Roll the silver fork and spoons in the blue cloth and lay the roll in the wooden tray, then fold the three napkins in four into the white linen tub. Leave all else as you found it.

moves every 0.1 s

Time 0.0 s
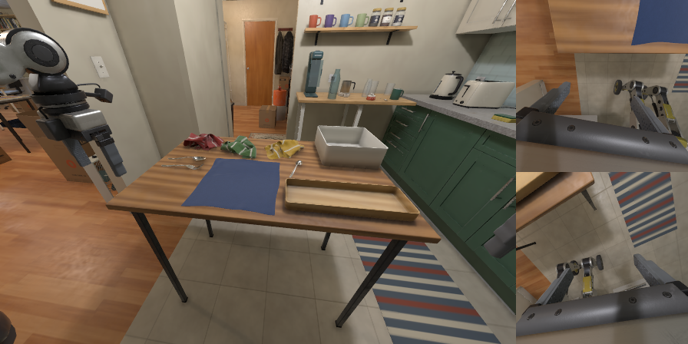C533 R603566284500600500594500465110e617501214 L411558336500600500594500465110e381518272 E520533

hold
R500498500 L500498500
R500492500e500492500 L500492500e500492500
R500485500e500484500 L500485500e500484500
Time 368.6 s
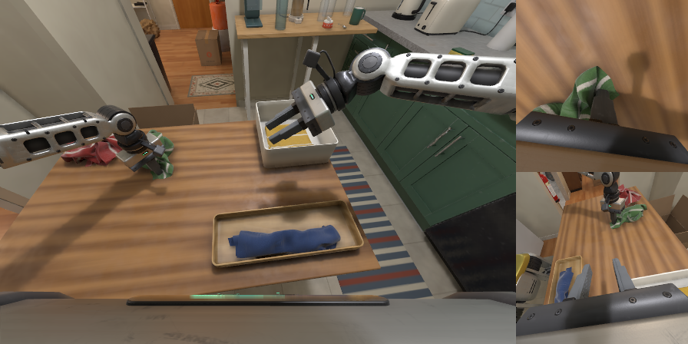C554 R507575328419557490488500599039e607532288 L415627336500600500443500418000e385547276 E500554

L493503489
L492503488
L492503488
L492503489
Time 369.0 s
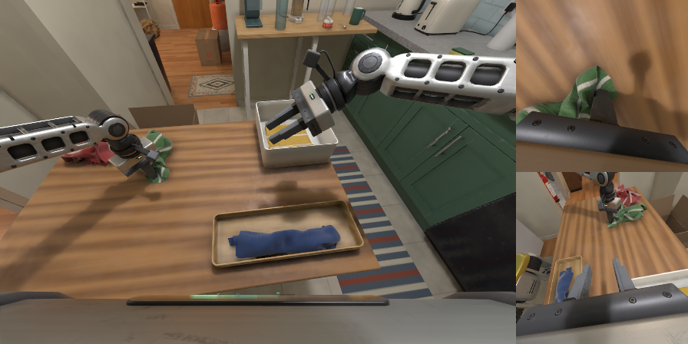C554 R507575328419557490488500599039e607532288 L412627332500600501443501418000e382546272 E500554

L493503489
L492503489
L492503488
L494502490
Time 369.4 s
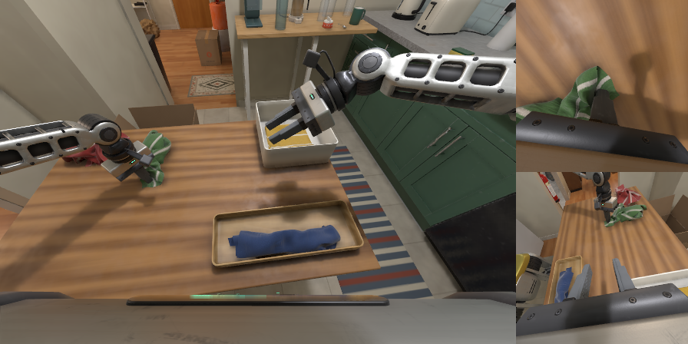C554 R507575328419557490488500599039e607532288 L409627328500600501443500418000e379545268 E500554

hold
hold
hold
L500497499
L499494499
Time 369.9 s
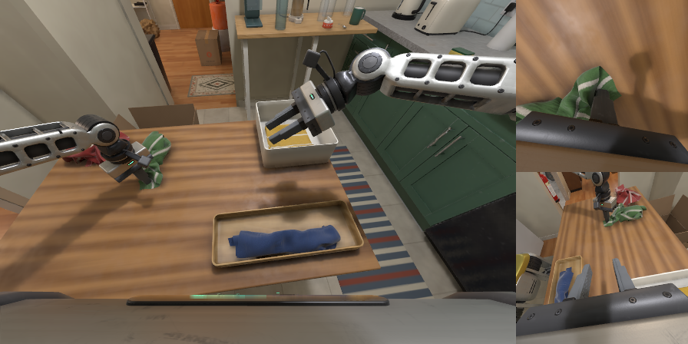C554 R507575328419557490488500599039e607532288 L409626327500600500443500418000e379545267 E500554

L499493500
L500493500499500500516
L501494500
L501496501500500500531
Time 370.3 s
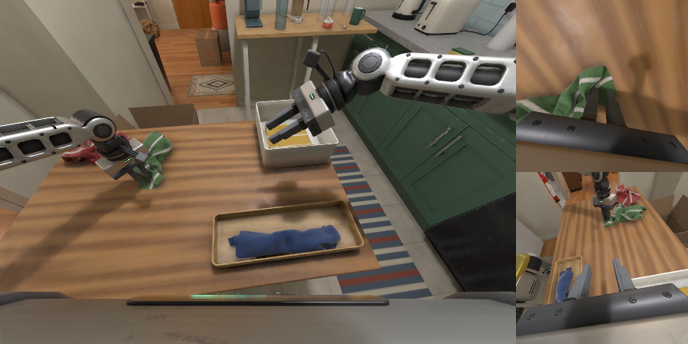C554 R507575328419557490488500599039e607532288 L409623327500600499443499418016e379544267 E500554

L500498501
L501498502500500500515
L501498502
L501499502
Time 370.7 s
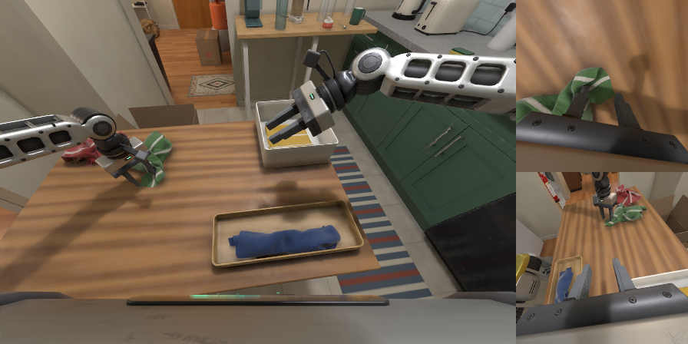C554 R507575328419558490488500599039e607532288 L409622328500600499443499418046e379544267 E500554

L501500502
L501500501
hold
hold
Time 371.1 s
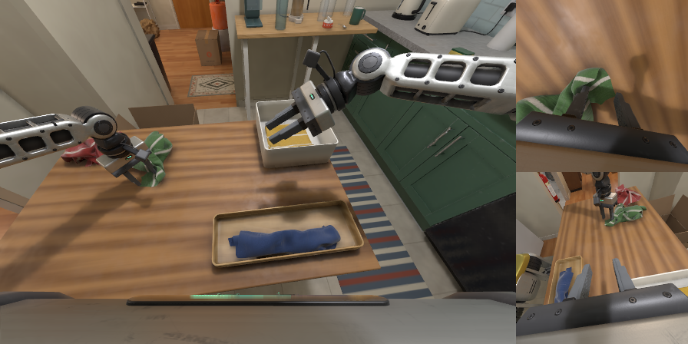C554 R507575328419557490488500599039e607532288 L409622328500600499443499418046e379544268 E500554

L498492498500495500503
L497485496501489500495
L498483495501487500500
L498484495500487500496
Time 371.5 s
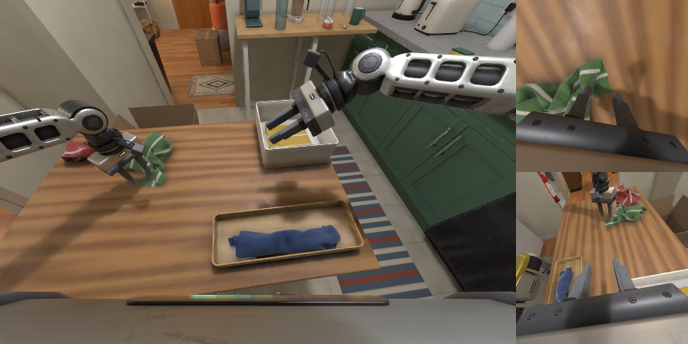C554 R507575328419557490488500599039e607532288 L408617327500600500456500410038e377542265 E500554

L498487497500487500500
L499492498500487500500
L500496498500486500500
L500498499500485500500
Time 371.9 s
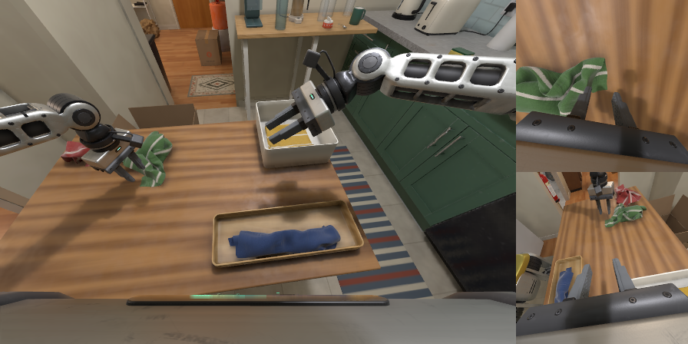C554 R507575328419557490488500599039e607532288 L408613326500600501475501403038e376541263 E500554

L500499499500485500500
L500499499500485500500
L500500499500485500500
L500500500500484500500
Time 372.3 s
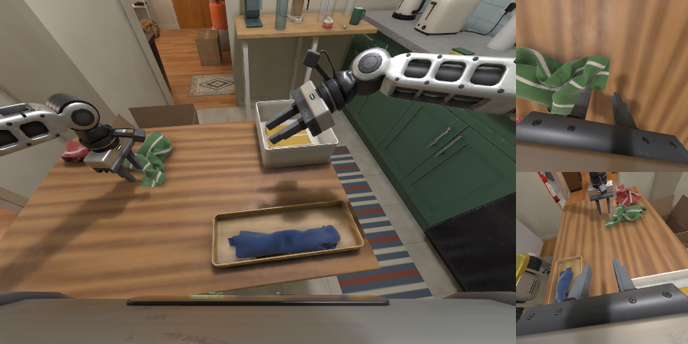C554 R507575328419557490488500599039e607532288 L408613326500600501498501400038e376541263 E500554

L500499500500484500500
L501499500500485500500
L501500499500485500500
L500500499500485500500
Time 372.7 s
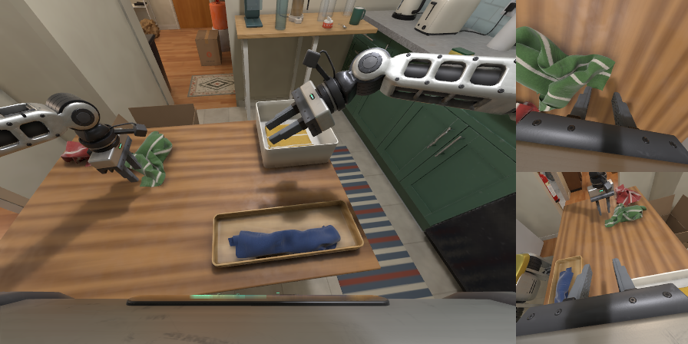C554 R507575328419557490488500599039e607532288 L408613325500600501521501402038e376541263 E500554

L500499500500485500500
L500499500500485500500
L501500500500485500500
L501500500500484499500e500497501
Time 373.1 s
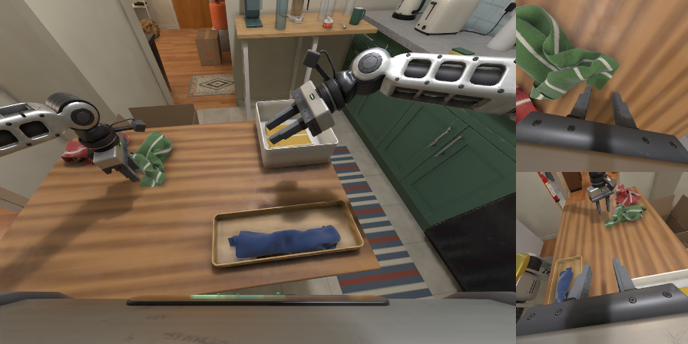C554 R507575328419558490488500599039e607532288 L408613325500600500543501410038e376542262 E500554

L501500500500484499500
L500499500500485500500
L500500499500485500500
L500500499500485500500
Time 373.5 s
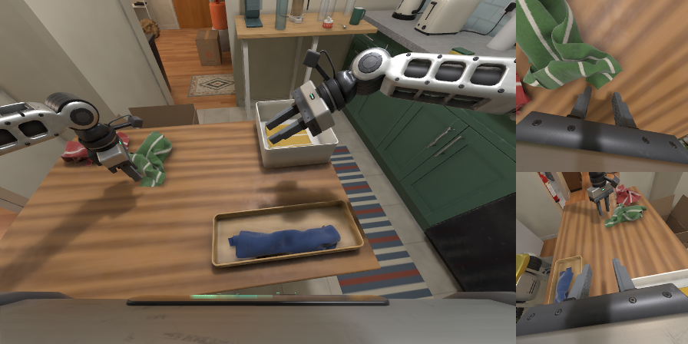C554 R507575328419557490488500599039e607532288 L408612325500600501563500422038e376541263 E500554

L500500500500485500500
L500499500500485500500
L501500500500484500500
L501500500500484500500
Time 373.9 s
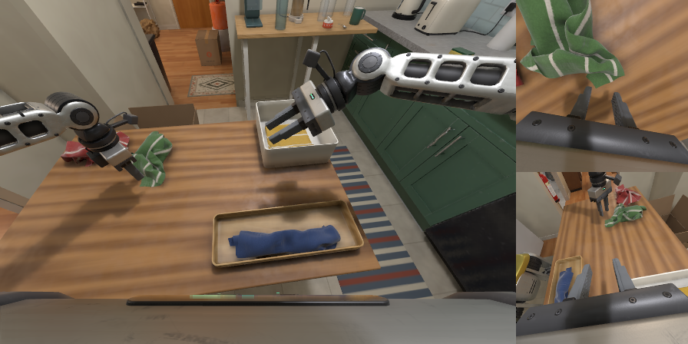C554 R507575328419557490488500599039e607532288 L409612325500600500579501439038e376541262 E500554

L501500500500485500500
L500500500500485500500
L500500500500485500500
L501500500500485500500
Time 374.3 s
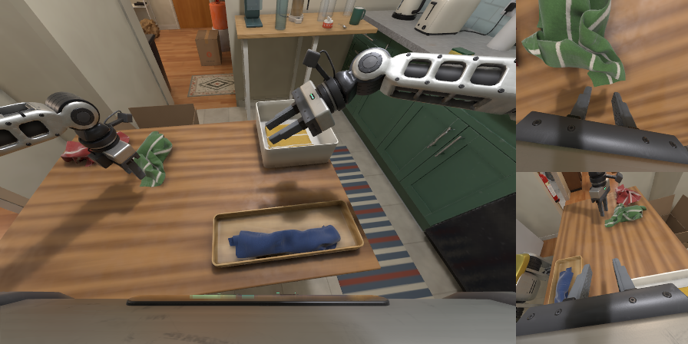C554 R507575328419558490488500599039e607532288 L409612325500600500591501459038e376541262 E500554

L501500500500485500500
L501500500500485500500
L500500500500485500500
L500500500500485500500
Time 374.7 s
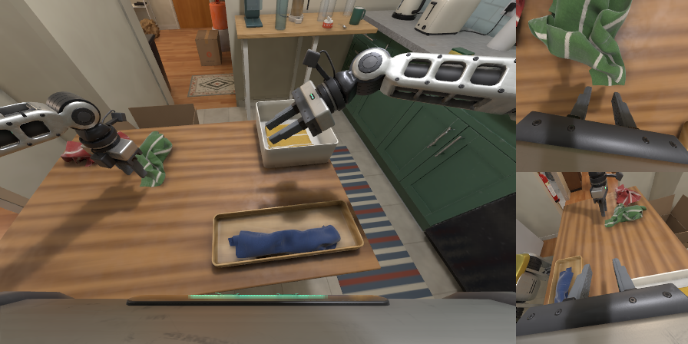C554 R507575328419558490488500599039e607532288 L409612325500600500598501480038e376542263 E500554

L501502500500488500500
L501506500500492500500
L501511501500494500500
L501514502500494500500
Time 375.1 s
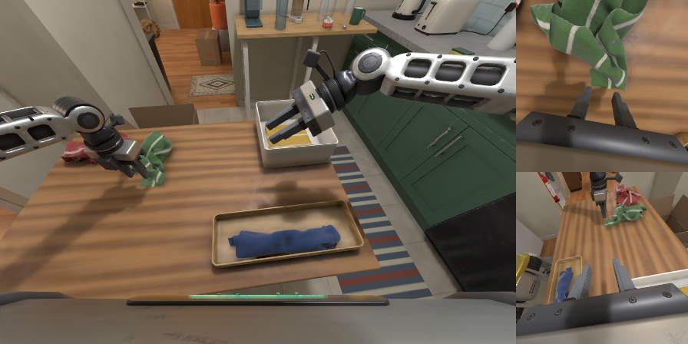C554 R507575328419558490488500599039e607532288 L409615325499600500600501493038e377543263 E500554

L502517502500494499500e503502506
L501519501500493500500
L502520502500493500500
L502519501500494500500
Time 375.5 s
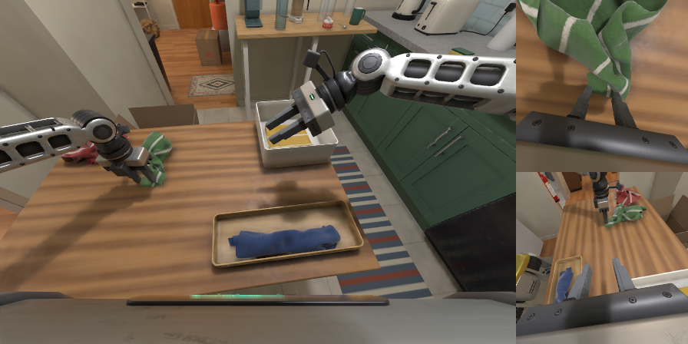C554 R507575328419558490488500599039e607532288 L410624326500600500600500503038e378545266 E500554

L501512501
hold
hold
hold
L500494499
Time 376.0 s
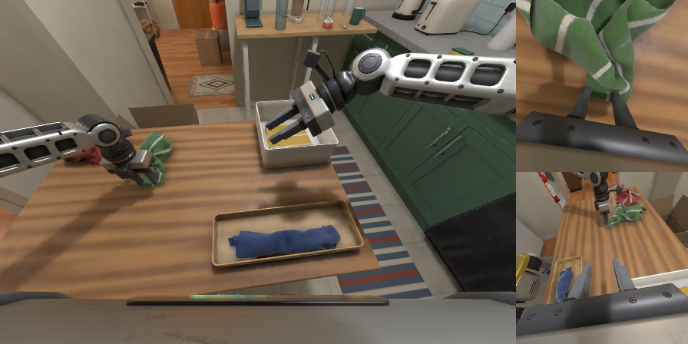C554 R507575328419558490488500599039e607532288 L410626326500600500600500505038e379546266 E500554

L500489499
L499489498
L500493497
L500497494
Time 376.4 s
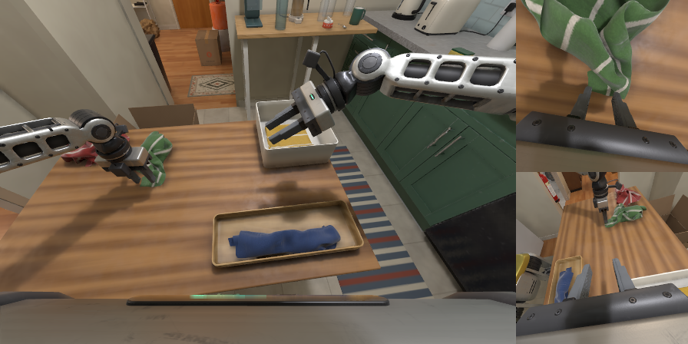C554 R507575328419557490488500599039e607532288 L410622325500600500600500505038e378545265 E500554

L501499491
L501501490
L501503492
L500505495
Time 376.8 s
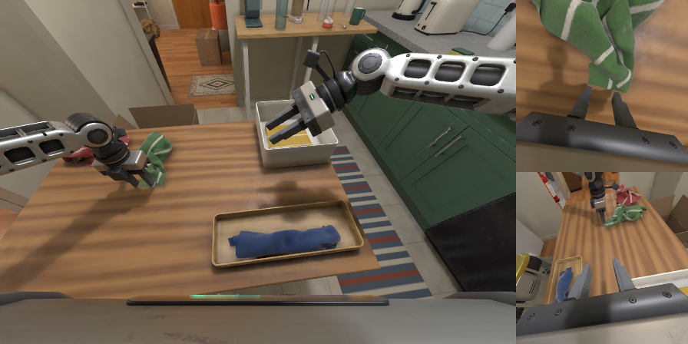C554 R507575328419557490488500599039e607532288 L411622322500600500600500505038e377544262 E500554

L500508498
L500509500
L500508501
L500504502
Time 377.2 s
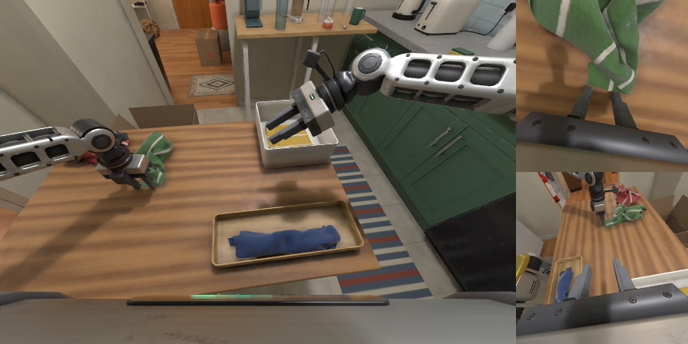C554 R507575328419558490488500599039e607532288 L411625321500600500600500505038e377545263 E500554

L500501502500500499500
L500500504
L499500506
L499500508
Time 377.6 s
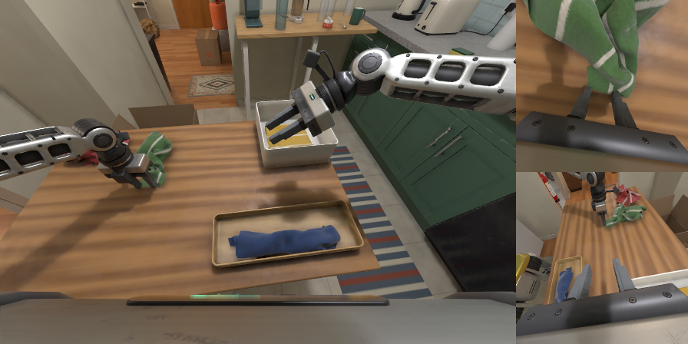C554 R507575328419558490488500599039e607532288 L410626323500600500600500505038e378546264 E500554

L500500508
L500500505
L500500502
hold
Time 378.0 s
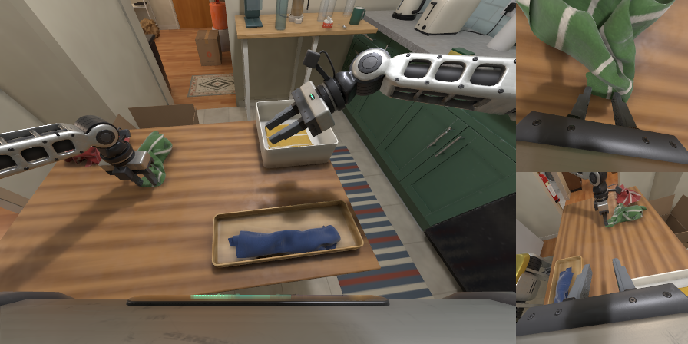C554 R507575328419558490488500599039e607532288 L410626325501600500600499505038e378546265 E500554

hold
L500501500
L500503500
L500504500
L500505500
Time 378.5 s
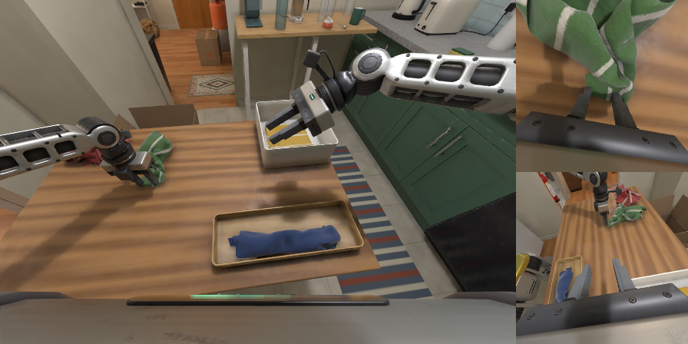C554 R507575328419558490488500599039e607532288 L410627325501600500600499505038e378546266 E500554

L500505500
L500505499
L500506499500500500494
hold
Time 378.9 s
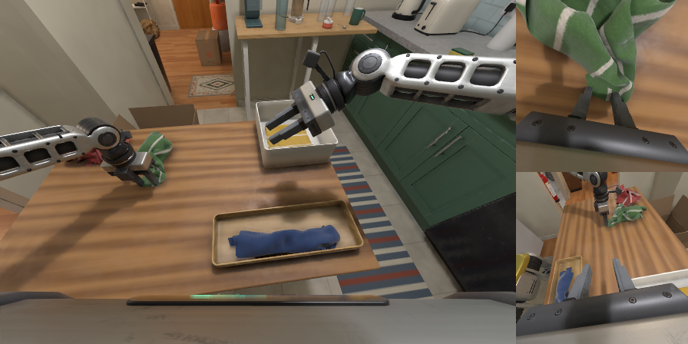C554 R507575328419557490488500599039e607532288 L410627326501600501600499505032e378547266 E500554

L500505499
hold
L499504499499500500496
hold
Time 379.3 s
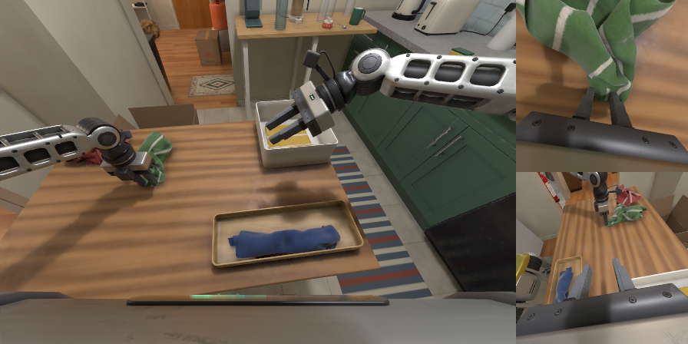C554 R507575328419557490488500599039e607532288 L410627326501600501600499505028e378547266 E500554

hold
hold
L499504499499500500494
L499505499
hold
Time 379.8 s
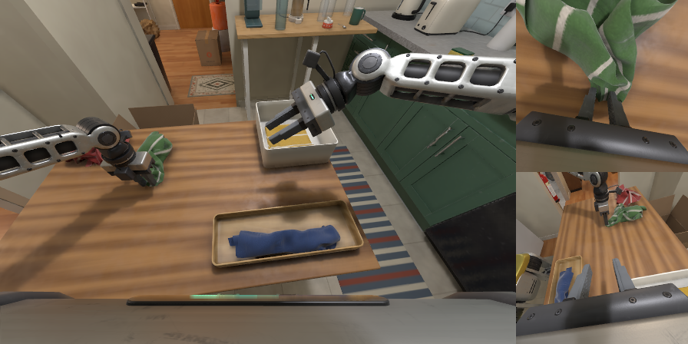C554 R507575328419557490488500599039e607532288 L410627326501600500600499505022e378547266 E500554

hold
L500504499500500501496
hold
hold
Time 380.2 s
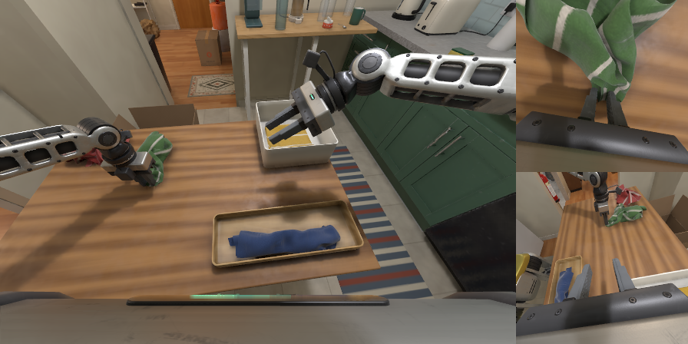C554 R507575328419557490488500599039e607532288 L410627326500600501600500505018e378547266 E500554

hold
L499505499499500500495
hold
hold
hold
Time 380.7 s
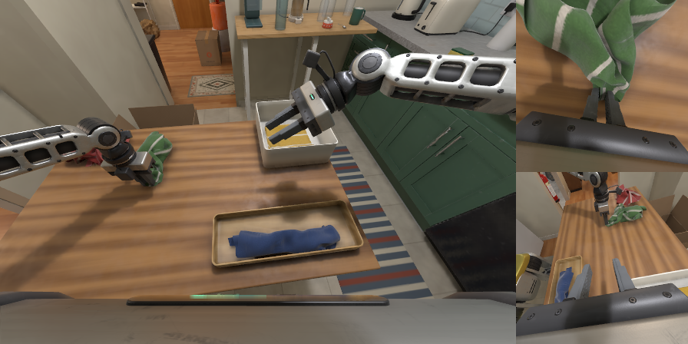C554 R507575328419557490488500599039e607532288 L410627326501600501600499505014e378547266 E500554

L499505498499500500496
hold
hold
hold
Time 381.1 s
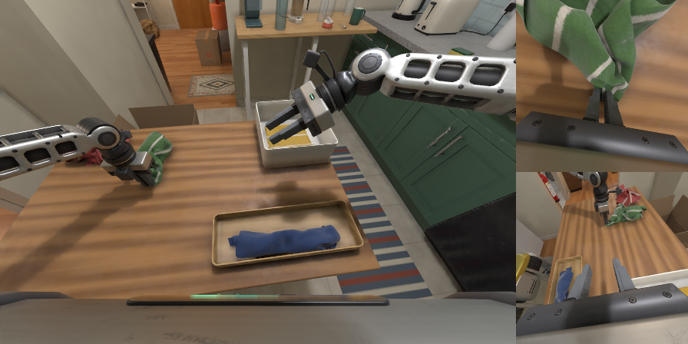C554 R507575328419557490488500599039e607532288 L410627326501600501600499505010e378547266 E500554

L499504498499499501497
hold
L500504499499500500504
hold
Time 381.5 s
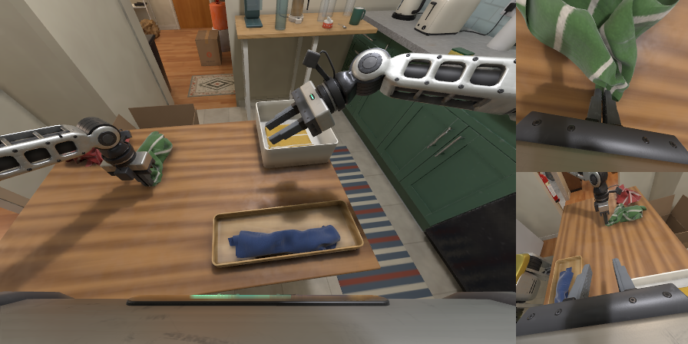C554 R507575328419557490488500599039e607532288 L410627326501600501600499505005e378547266 E500554

L500505499499500500495
hold
hold
L500504498
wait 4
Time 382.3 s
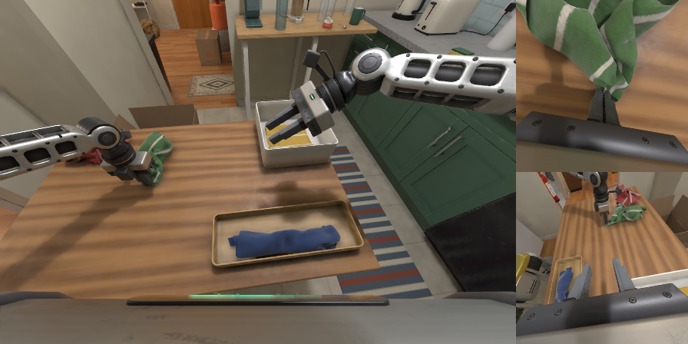C554 R507575328419557490488500599039e607532288 L410627326501600501600499505002e378547266 E500554

L500496498
L501491496
L503485497500500501500
L503482497
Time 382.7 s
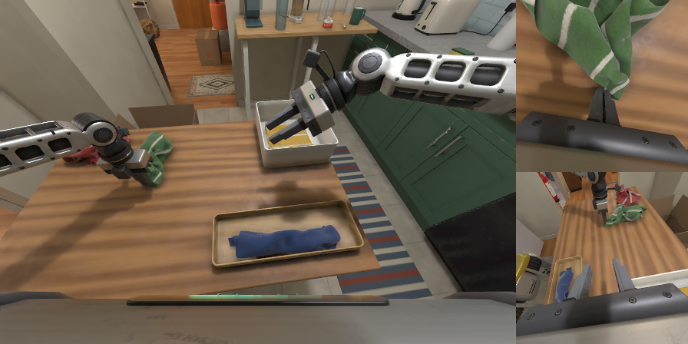C554 R507575328419557490488500599039e607532288 L411622324500600500600500505002e378545265 E500554

L503479498
L504478498500501500500
L506476499500503500500
L507474500501505500500
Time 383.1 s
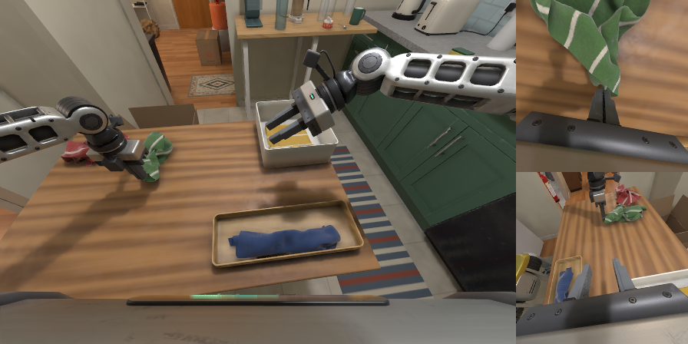C554 R507575328419557490488500599039e607532288 L413612324500600501600500502002e377543263 E500554

L509471500501506501500
L511468501502506501500
L514466501502507500500
L515465501502507500500
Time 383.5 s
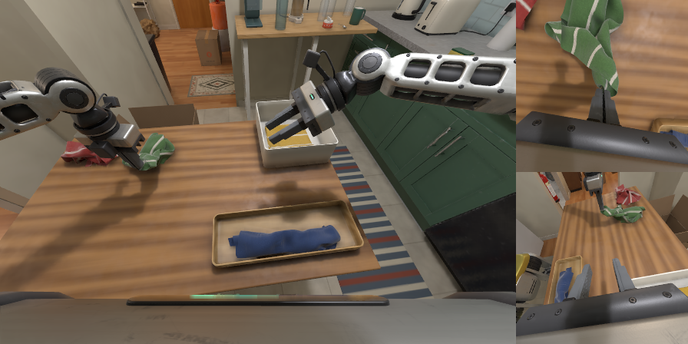C554 R507575328419557490488500599039e607532288 L418598324499600504600501493002e376540263 E500554

L516464501501506501500
L516463502501506501500
L516462502502506500500e503488509
L516462501502506500500
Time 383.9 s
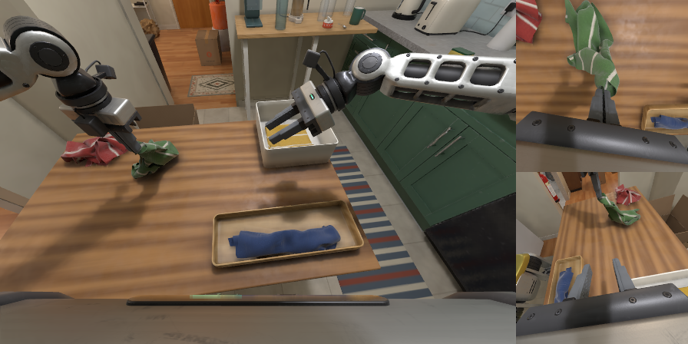C554 R507575328419558490488500599039e607532288 L425582325499600507599502484002e378536267 E500554

L516464501501506501500
L515465501501507501500
L514466501502507500500
L514467500503507499500
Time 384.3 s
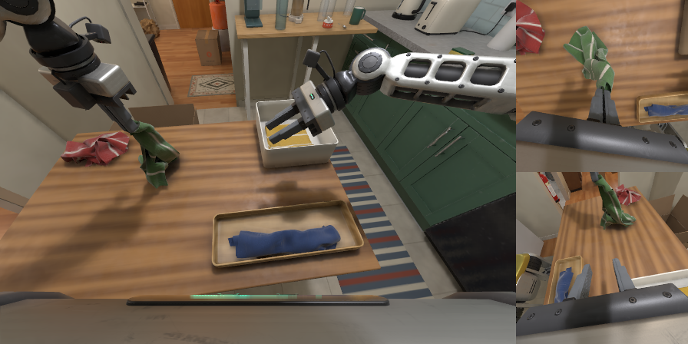C554 R507575328419558490488500599039e607532288 L431567325499600509597504474002e380531272 E500554

L514467500503507499500
L514467501502507499500
L513467501502507499500
L513468500503507499500e507481507
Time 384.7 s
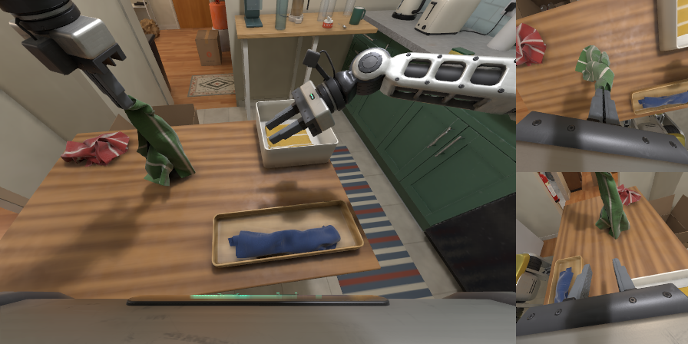C554 R507575328419558490488500599039e607532288 L437552325502599513593503464002e384527277 E500554

L513468499503507499500e506477504
L513467499502507499500e507476504
L514468500502507499500e508475503
L514468500503507499500e508474501
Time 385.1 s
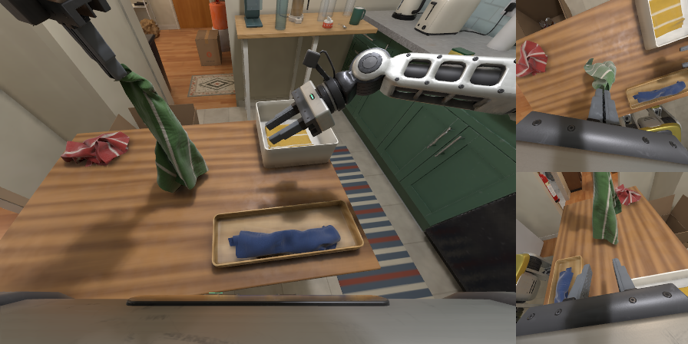C554 R507575328419558490488500599039e607532288 L443538325504599517589504455002e387516278 E500554

L513468499503507499500e508477501
L513468499502507499500e509476500
L513469500502507499500e510476499
L513469500503507499500e510476498
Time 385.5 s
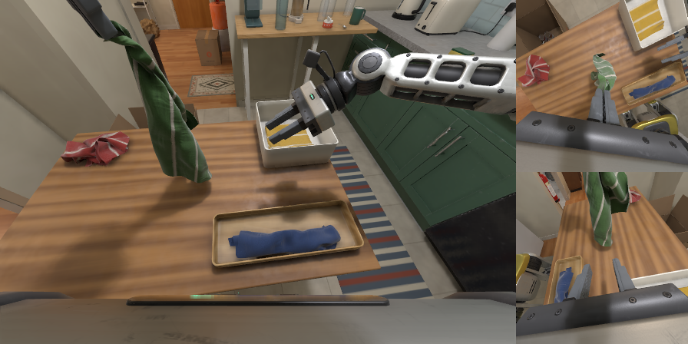C554 R507575328419558490488500599039e607532288 L449524324508598520584504446002e391506279 E500554

L513469499503507499500e511479499
L512471498503507499500e511481499
L508482499e507488499
hold
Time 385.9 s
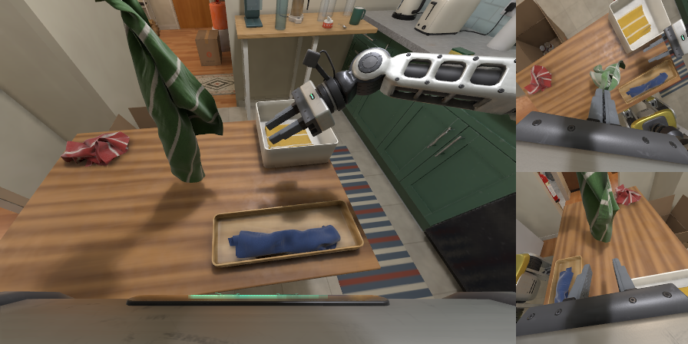C554 R507575328419557490488500599039e607532288 L453515324510597522580505440002e395498278 E500554

hold
hold
hold
hold
